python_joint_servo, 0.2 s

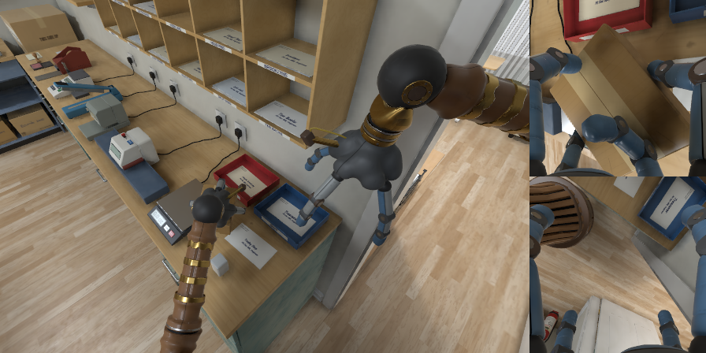R joints 55 90 -71 137 100 -96 140, 477 -163 457, 6 11 -99, 56 -83 -5, 195, tips 0 -110 179, 109 0 179, 0 109 179, -109 0 179. L joints -36 3 26 117 -13 -82 91, 696 179 133, 63 9 -78, -5 -99 -15, 124, tips 0 63 179, 72 0 179, -1 -80 184, 26 0 113. Torso joints 511. Camera 117 -1 896, 69 1 -72, 2 -100 0
right.servo_j([0.959, 1.563, -1.247, 2.395, 1.751, -1.682, 2.435])
right.gripper.move(0.195)
right.move_thumb(0.000, -0.110, 0.179)
right.move_index(0.109, 0.000, 0.179)
right.move_middle(0.000, 0.109, 0.179)
right.move_ring(-0.109, 0.000, 0.179)
left.servo_j([-0.628, 0.057, 0.450, 2.040, -0.220, -1.429, 1.589])
left.gripper.move(0.124)
left.move_thumb(0.000, 0.063, 0.179)
left.move_index(0.072, 0.000, 0.179)
left.move_middle(-0.001, -0.080, 0.184)
left.move_ring(0.026, 0.000, 0.113)
torso.move(0.511)

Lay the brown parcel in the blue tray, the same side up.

left.servo_j([-0.578, 0.108, 0.484, 2.051, -0.083, -1.532, 1.439])
left.gripper.move(0.109)
left.move_thumb(0.000, 0.045, 0.175)
left.move_middle(0.000, -0.057, 0.184)
left.move_ring(0.025, 0.000, 0.114)
